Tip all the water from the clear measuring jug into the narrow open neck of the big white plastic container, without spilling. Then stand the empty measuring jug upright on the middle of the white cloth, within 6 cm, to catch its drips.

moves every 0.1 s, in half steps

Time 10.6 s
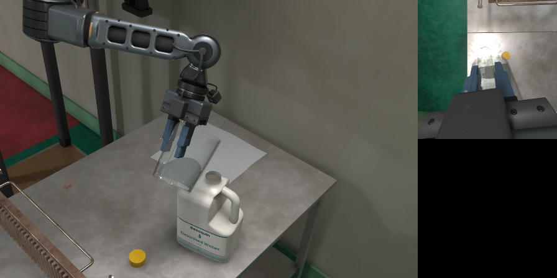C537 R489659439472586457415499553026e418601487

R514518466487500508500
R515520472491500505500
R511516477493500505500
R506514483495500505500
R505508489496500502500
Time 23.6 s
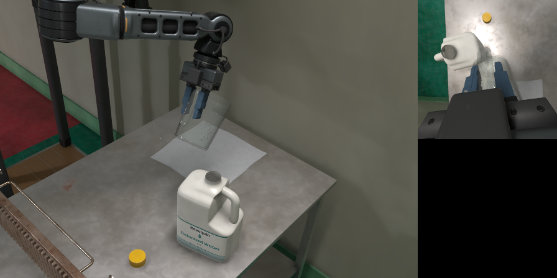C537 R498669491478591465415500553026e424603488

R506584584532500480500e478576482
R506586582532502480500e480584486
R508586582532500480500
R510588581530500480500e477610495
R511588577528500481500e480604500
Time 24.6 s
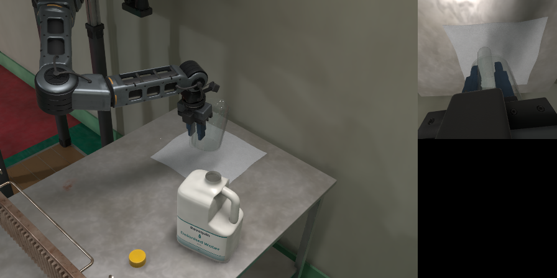C537 R503717532509598515415500553026e415651488

R510574551519500488500e482572522
R509566543515500488500e486562522
R508560535513500490500
R505552528
R503544522504500498500
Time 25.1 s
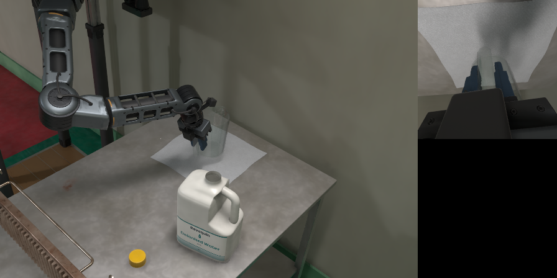C537 R505735543517595527415500553026e412667494

R500534516
R499528512
R499520506
R498512504
hold
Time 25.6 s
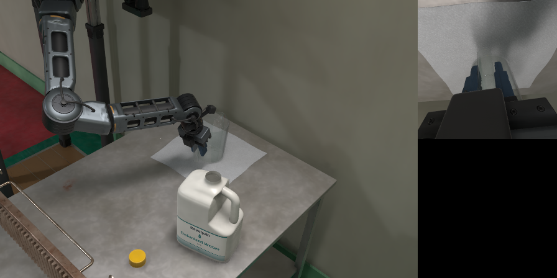C537 R505742545518594528415500553026e412672497

hold
hold
R498496500500500500500
hold
hold
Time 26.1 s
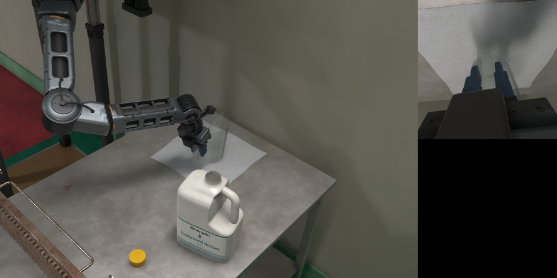C537 R505743545518594529415500553026e412672497

R500496502
R500496502500500500524
hold
hold
hold
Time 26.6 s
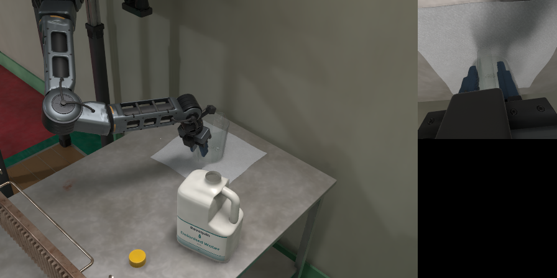C537 R505742545518594529415500553038e412672497

hold
hold
hold
R498492498
R495482495498500500500
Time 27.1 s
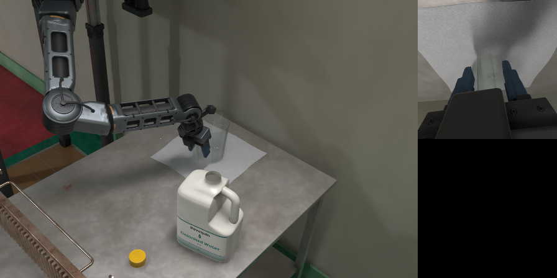C537 R505742545518594529415500553050e412672497

R491462489
R488442485
R484422480e481458476
R481410474e481448472
R481400472e479444472
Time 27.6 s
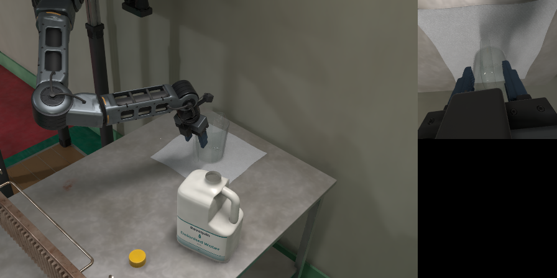C537 R502726540518594528415500553050e408663492

R479396472e477446477
R481400474e479446478
R483412476e482450482
R486430482
R488450487
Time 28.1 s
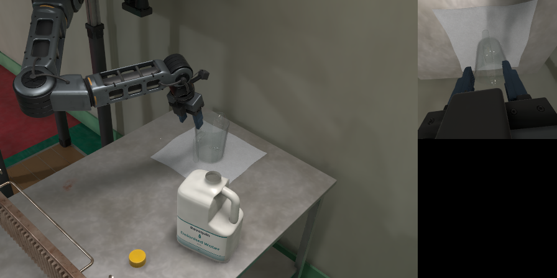C537 R498703533518594528415500553050e403650486

R493470493
hold
hold
R498498502
hold
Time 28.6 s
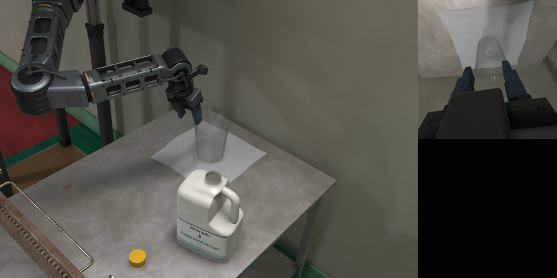C537 R497699532517594528415500553050e402648486

hold
hold
hold
hold
hold
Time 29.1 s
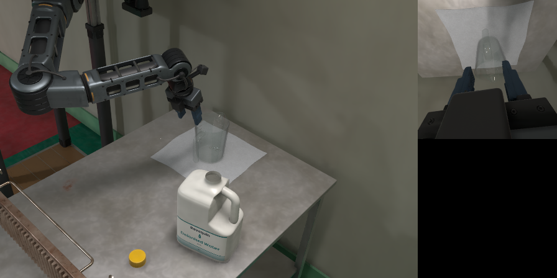C537 R497699532517594528415500553050e402648486

hold
hold
hold
hold
hold
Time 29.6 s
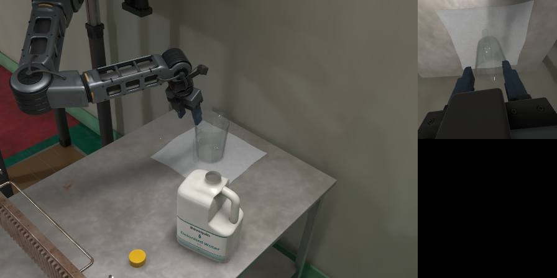C537 R497699532517594528415500553050e402648486

hold
hold
hold
hold
hold
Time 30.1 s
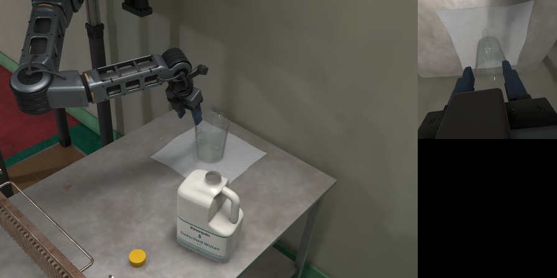C537 R497699532517594528415500553050e402648486

done
